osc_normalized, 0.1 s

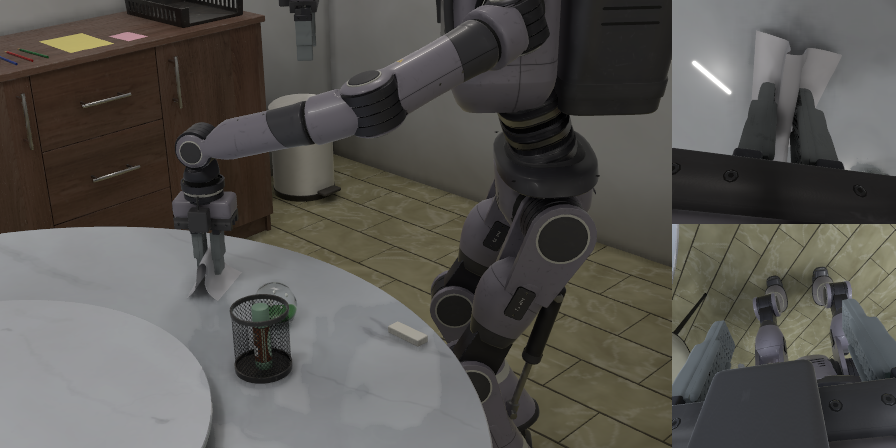R 402 29 308, 0 0 -100, 0 -100 0, 94. L 554 376 33, 0 0 -100, -99 13 0, 17. Camera 272 1851 762, 4 -91 -41, -100 -3 -4

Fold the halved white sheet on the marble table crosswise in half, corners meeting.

[0.000, 0.000, 0.000, 0.000, 0.000, 0.000, -1.00, 0.003, -0.002, 0.014, 0.000, 0.000, 0.000, 0.82]
